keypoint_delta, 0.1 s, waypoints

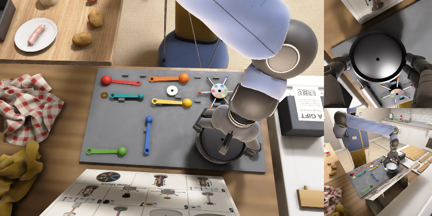R 148 630 165, 0 100 0, -84 0 55, 128, tips 0 -78 177, 15 73 178, -15 73 178. Base. Camera 1555, -5 92 38, 100 5 0

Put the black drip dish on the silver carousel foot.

R497499506488500506512501491t500520502i500485502m500484502 B500500500
